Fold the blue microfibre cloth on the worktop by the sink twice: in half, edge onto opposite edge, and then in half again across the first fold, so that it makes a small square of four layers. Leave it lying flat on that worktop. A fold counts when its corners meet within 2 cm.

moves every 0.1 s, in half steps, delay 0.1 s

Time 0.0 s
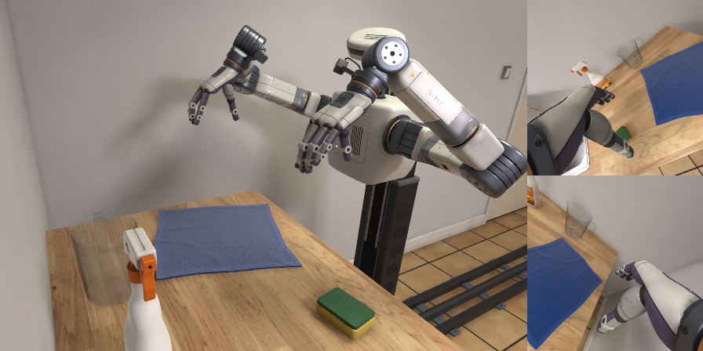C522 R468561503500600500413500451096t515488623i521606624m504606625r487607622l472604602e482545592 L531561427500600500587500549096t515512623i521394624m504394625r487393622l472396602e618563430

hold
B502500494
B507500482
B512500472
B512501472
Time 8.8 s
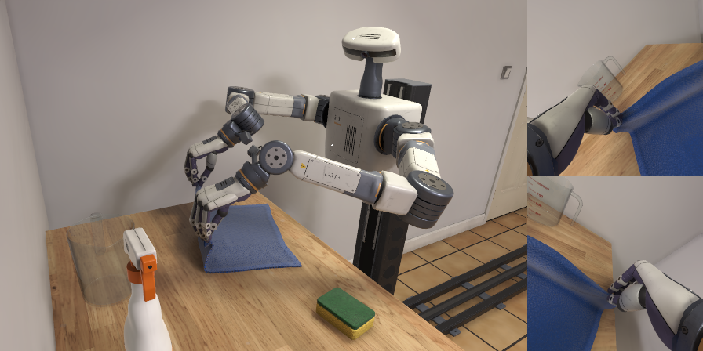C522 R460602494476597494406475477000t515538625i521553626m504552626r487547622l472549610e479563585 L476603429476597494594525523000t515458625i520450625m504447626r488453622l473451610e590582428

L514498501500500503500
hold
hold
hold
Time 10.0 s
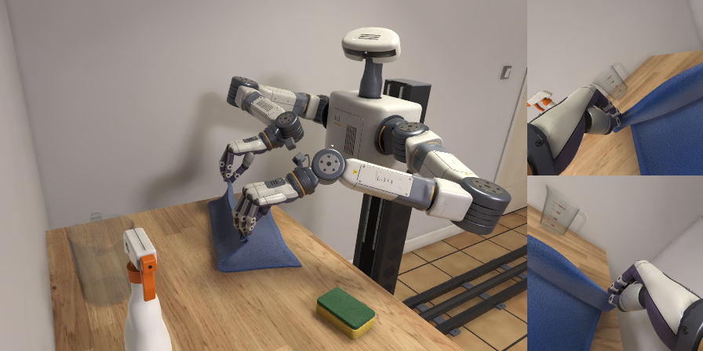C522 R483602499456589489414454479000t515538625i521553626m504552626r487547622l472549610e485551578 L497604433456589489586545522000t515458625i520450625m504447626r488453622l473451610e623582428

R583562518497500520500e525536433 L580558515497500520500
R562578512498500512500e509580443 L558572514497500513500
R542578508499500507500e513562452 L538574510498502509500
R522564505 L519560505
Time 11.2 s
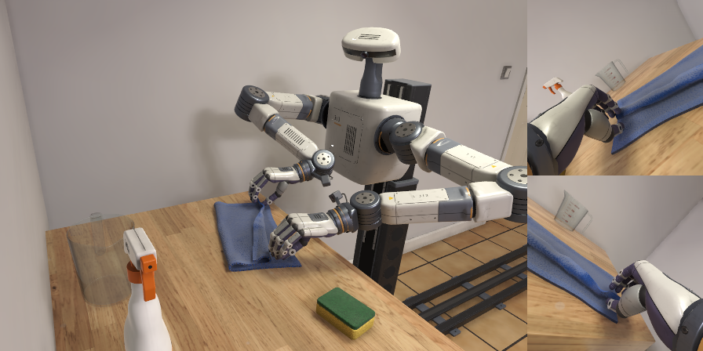C522 R500622502445582486421443480023t515528624i521566625m504565626r488564621l472566610e491562564 L512622436444582486579558520020t515470624i521435626m504435625r488436621l472434609e638578432

hold
hold
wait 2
R496498499502500491500t500498500i500502500m500502500r500502500l500502500e487512516 L493496497502498488500t500503500i500497500m500497500r500497500l500497500
R494496498503500480500t500496500i500504500m500504500r500504500l500504500e475528531 L482490493506498477500t500506500i500495500m500494500r500494500l500494500
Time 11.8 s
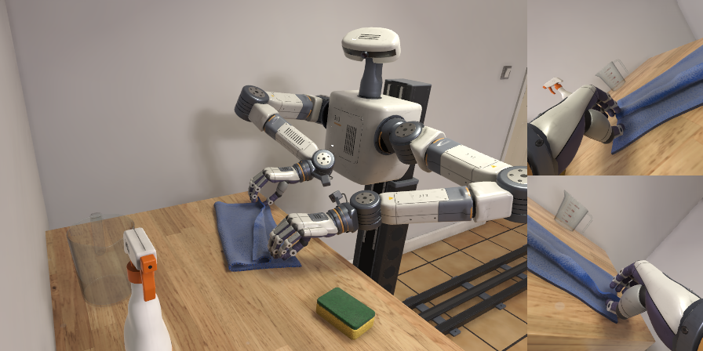C522 R500622502445582486420443480023t515528624i521566625m504566625r488566622l473568609e490563565 L512622436444582486580557520022t515472624i521434626m504435626r488434622l472432609e638578432

R488496498505500471500e468536543 L471486492509500466500i500495500
R488498498508500468500t500496500i500504500m500504500r500504500l500504500e477510538 L465488492510500462500t500505500i500495500m500495500r500496500l500495500
R488498498509500466500l500503500e484482533 L464492494510502459500t500504500i500495500m500496500r500496500l500496500e425516481
R491496495508500465500t500496500i500504500m500504500r500505500l500505500e488466531 L467494494510502459500t500505500i500495500m500495500r500495500l500495500e417514485
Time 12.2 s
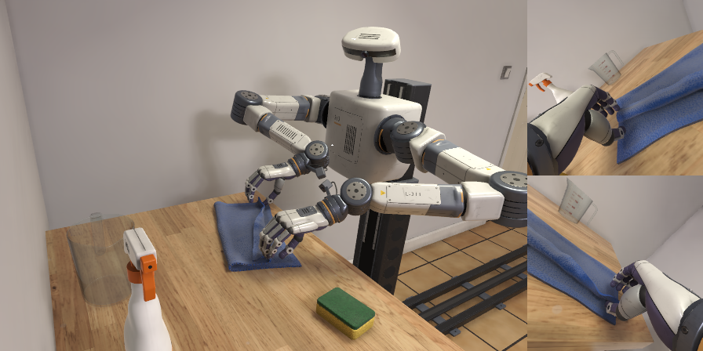C522 R498622502461592490411460477032t515524624i521570625m504570625r488570622l473572609e485565572 L508620435464593491590537524035t515478624i521428626m504428626r487428622l472426610e627582429

R490496497508500465500e487478533 L471496495509502461500t500505500i500495500m500495500r500495500l500495500e419506489
R491502498508500465500t500495500i500504500m500504500r500504500l500504500 L476506498509500463500t500505500i500496500m500496500r500496500l500495500
R493504499508500465500t500497500 L483510499506500467500t500505501i500496500m500495500r500495500l500495500
R496506499508500468500 L491514498506500474500t500504501i500497500m500497500
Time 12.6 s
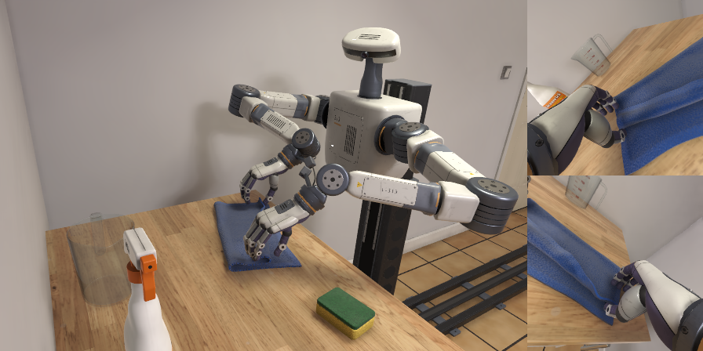C522 R498622502484599496404483476040t515519624i521575625m504575625r488575622l473577609e482564578 L503620434489599498596512524046t515484624i521422626m504422626r487422622l472420610e612583427

R502506501507500475500 L503514500503500480500t500502500r500498500
R507506501504500483500t500502500i500499500m500499500r500496500l500495500 L514510501503500487500t500498500i500501500m500502500r500502500l500502500
R516504503t500501500r500499500l500499500 L531506507i500502500
R522502505501500496500m500499500r500497500l500497500 L545504511t500496500i500504500m500504500r500505500l500503500
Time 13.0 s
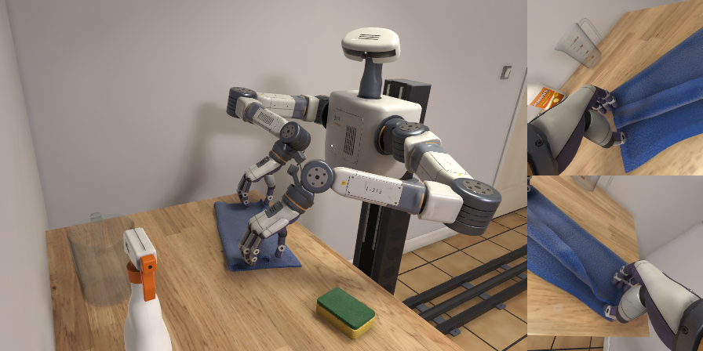C522 R499623502499600500403499476041t515519624i521575625m504575625r488574622l472576609e481566580 L505622434501600500597498524050t515485625i521421626m504421626r487420622l472418610e610583427

R529500508t501505500i500497500m500499500r500496500l500496500 L556502514t501494499m500502499r500507500l500506500
R535500508t500503500i500496500m500496500r500498500l500498500 L563500514500500503500t500495500i500505500m500505500r500505500l500503500
R538500510t500504500i500497500m500498500r500496500l500496500 L563500514500500503500t500497500i500503500m500502500r500505500l500506500
R541500510i500497500m500496500r500499500l500499500 L558502514t500492499i500505499m500503500r500504500l500505500
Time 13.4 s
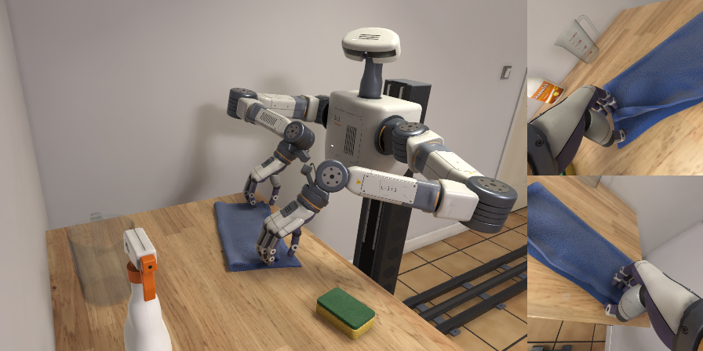C522 R504623504500600500403500476035t515522624i521572625m504572625r488571622l472573609e482566578 L515623437501600500597499524040t515480624i521425626m504425625r487427622l472423610e622581428

R541498510t500504500i500497500m500499500r500496500l500496500e510482485 L551500513t500499500i500502500m500501500r500505500l500506500
R539496509499500502500t500499500i500499500r499500500l500499500e514466483 L547496512500500500500t500494499i500504499m500502499l500504500
R537488509499500504500t500499500m500499500r500501500l500501500e515462481 L539488509499500504500t500501500i500502500m500504500r500499500l501500500
R532476508498500509500i500501500m500499500r500503500l500503500e518454481 L532476505498500509500t500497500m500501500r500501500l500502500
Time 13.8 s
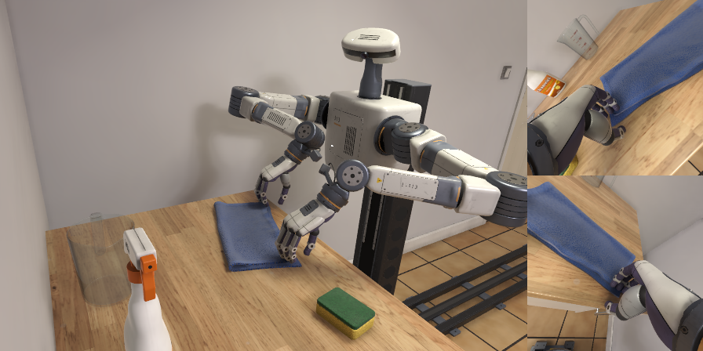C522 R512622505500600499403499476031t515524624i521569625m504571625r487568622l472570609e484561574 L525623440500600500597500524032t515475624i521430625m504427625r488432622l472430610e632578430

R519462505497500516500e525436482 L519460505496500515500t500502500m500502500r500498500l500498500
R505446504496500517500e530418491 L507448503496500517500i500499500
R485424503498500512500m500501500 L489442507497506513500t500502500m500501500r500498500
R468404505499500502500 L476444514499514502500
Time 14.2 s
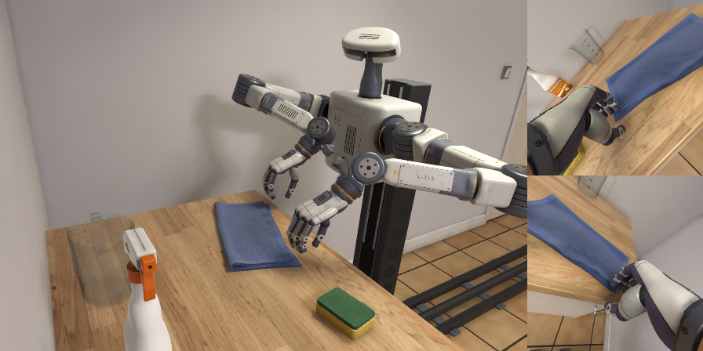C522 R515614506490599497404490476032t515523624i521570625m504570625r488571622l472573609e489547573 L528614440490599498597510524032t515476624i521430625m504430625r487430622l472428610e638575432

R446398510502502494500 L459452526499524492500
R435400514503502490500 L448460536499530489500
R431408519503502490500 L445468543500536487500
R437416518502500488500e495464567 L448472545500538487500
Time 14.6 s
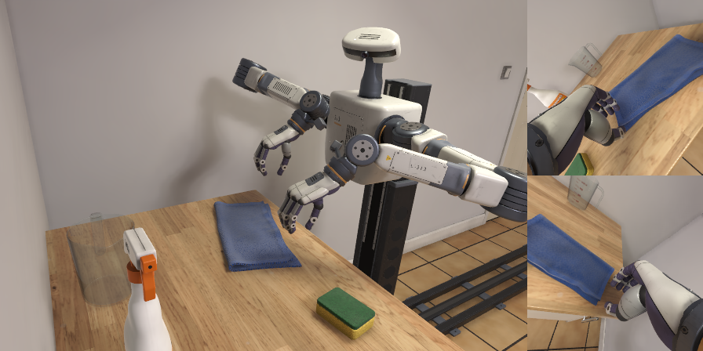C522 R505595508494600499403494477032t515523624i521570625m504571625r488571622l472573609e486540586 L520606446494600498599506508032t515477624i521429625m504430625r487429622l472428610e624578428

R442426518502500491500e505456561 L450480550499540489500
R451432517501500493500e507462549 L453484552499540492500e414500495
R463446517501502496500 L459492554501542493500
R473456514 L465496554499542494500
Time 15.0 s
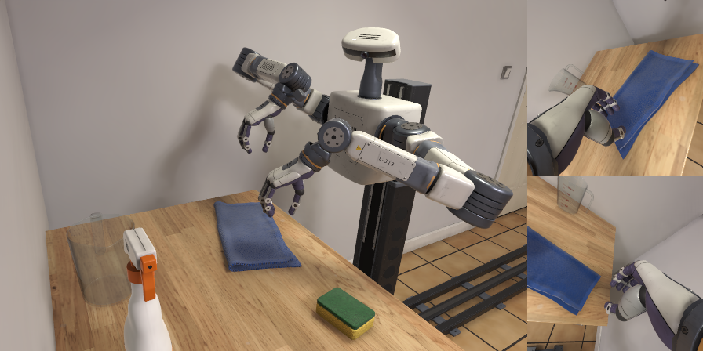C522 R494581512500600500403500477032t515523624i521570625m504571625r488571622l472573609e487533596 L511602455501600499598499481032t515477624i521429625m504430625r487429622l472428610e607579426

R480464512 L468502556500542497500
R484466510 L471500556500540497500
R487468513 L472502557500540497500
R487468513 L471500556500540497500
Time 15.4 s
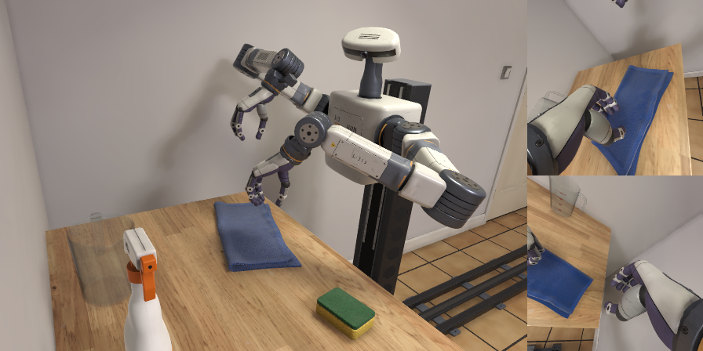C522 R491573514500600500403500477032t515523624i521570625m504571625r488571622l472573609e487531599 L505602466503600498589496454032t515477624i521429625m504430625r487429622l472428610e594580428

R487470510 L472502557501542498500
R488474508 L475504557501542498500
R491478508 L478506556498542499500e439500518
R491478508 L479506558498542499500
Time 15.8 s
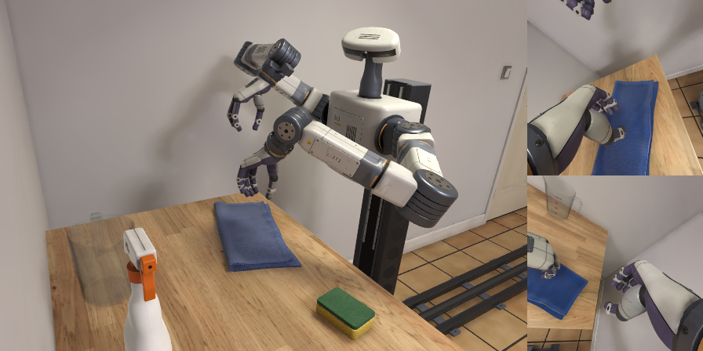C522 R488568516500600500403500478032t515523624i521570625m504571625r488571622l472573609e488530602 L500602477504600497573495431032t515477624i521429625m504430625r487429622l472428610e582581431

R491480508500502500500 L479506558498540499500
R492482507 L481508559500540500500
R496488505 L486512558500542500500
R495490503 L489514558500542500500
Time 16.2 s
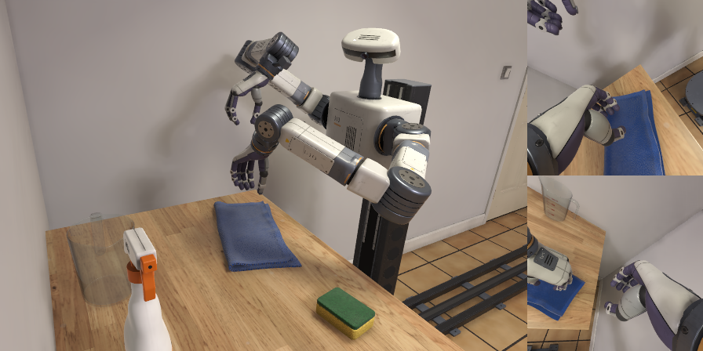C522 R486564518500600500402500478032t515523624i521570625m504571625r488571622l472573609e488529603 L495604490503600495548494412032t515477624i521429625m504430625r487429622l472428610e570582435

L492514555498538499500
R497496503 L493514551500534500500
L496512540500526500500
R500498500 L499508527500518500500
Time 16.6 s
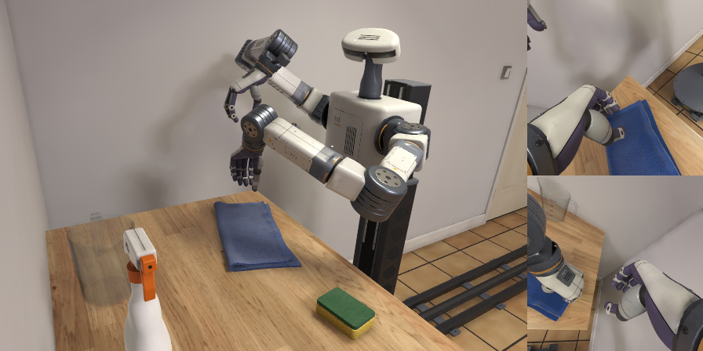C522 R486563518500600500402500478032t515523624i521570625m504571625r488571622l472573609e489529603 L494606498502600494528493404032t515477624i521429625m504430625r487429622l472428610e562584440

L502504514500510500500
hold
hold
hold
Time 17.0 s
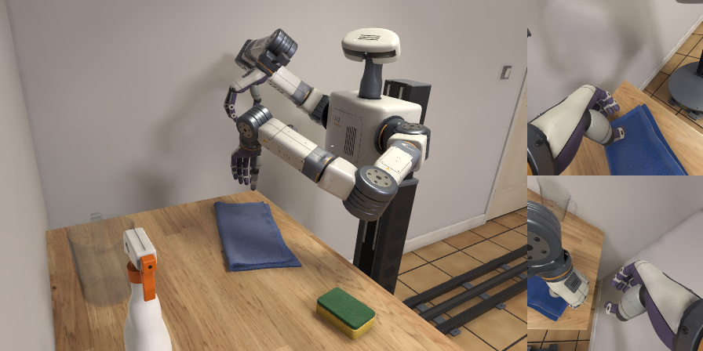C522 R486563518500600500402500478032t515523624i521570625m504571625r488571622l472573609e489529603 L494607501502600494521493403032t515477624i521429625m504430625r487429622l472428610e560585441

L503498490500494500500
L506494479500486500500
R501502498 L512490463500476503500e538486474
R504504498 L514486454500470503500e551486469
R504506498 L517486447502464501500
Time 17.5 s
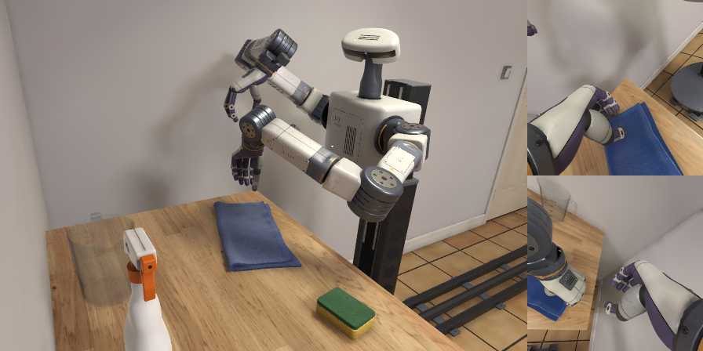C522 R486563518500600500402500478032t515523624i521570625m504571625r488571622l472573609e488529603 L496605495501600494535494406032t515477624i521429625m504430625r487429622l472428610e567583437

R505508497 L518486445502462501500
R504512495 L518490443502460501500
R507514495 L518490443500462503500
R508516493 L519492441502460501500
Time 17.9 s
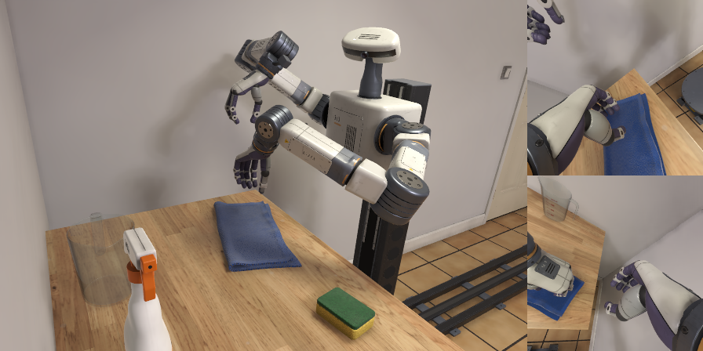C522 R487565517500600500402500478032t515523624i521570625m504571625r488571622l472573609e488529602 L499603486502600495555495416032t515477624i521429625m504430625r487429622l472428610e578582432

R509518495 L519492444502460501500
R509520492 L519494444502460501500
R509522492 L520496447500462503500
R510524490500498500500 L518496445500462503500
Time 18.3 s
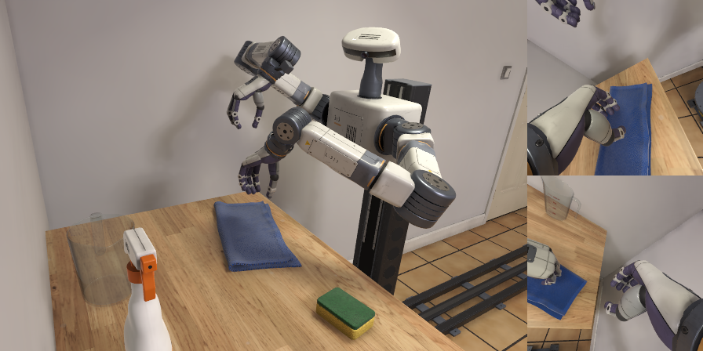C522 R489568516500600500402500478032t515523624i521570625m504571625r488571622l472573609e488530600 L503602475502600497575496434032t515477624i521429625m504430625r487429622l472428610e590581428

R513526490 L520498447502462501500
R513530490 L519498448502460501500
R513532490 L520500449500460500500
R512532489 L520500449500460500500
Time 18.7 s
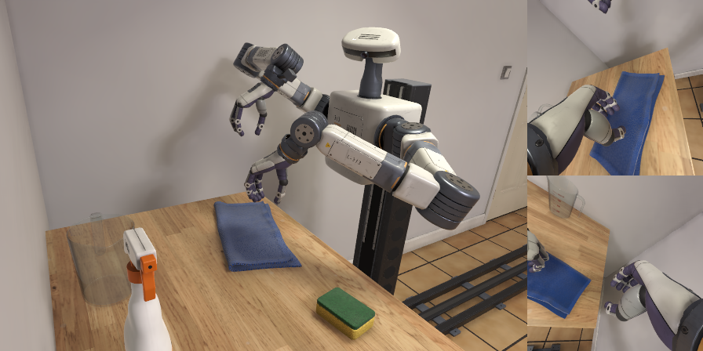C522 R491574514500600500403500478032t515523624i521570625m504571625r488571622l472573609e487532598 L507601464501600498591498459032t515477624i521429625m504430625r487429622l472428610e600580427

R513536487t500501500i500499500r500499500 L520500449500462500500
R516544487m500499500 L520504449500462500500t500496500i500502500m500501500
R518554484500498500500t501500500m499500500r500498500l500498500 L520510449500462500500t500498500i500503500m500502500r500502500l500502500
R519572479t500505499i500497499m500498499r500498500 L522522451500460500500t500496500i500502500m500501500e543492501
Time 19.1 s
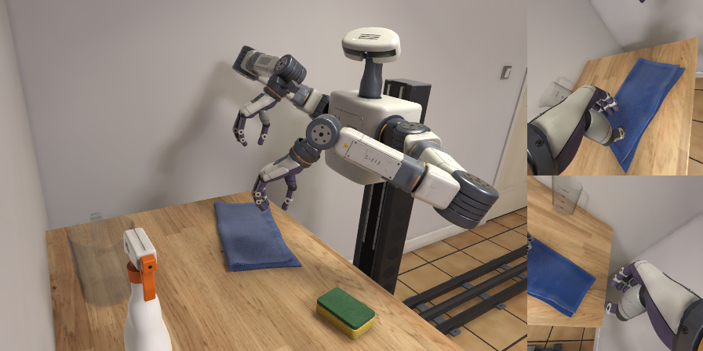C522 R494581512500600500403500478031t515524624i521569625m504570625r488570622l472573609e486535594 L511602455502600498598498480030t515475624i521430625m504430625r487429622l472428610e608579426

R523590475500498497500t500504500i500497500m500496500r500496500l500496500 L520532452502460501500i500503500m500504500r500504500l500504500
R524600473i500498500m500499500r500497500 L519542457502464501500t500497500i500501500m500501500
R526604474t500502501i500497501m500497501r500496500l500496500 L518546458500466500500i500503500m500504500r500504500l500504500
R524596476t500502500i500499500m500499500r500498500 L516542464501470498500t500498500i500501500m499500500
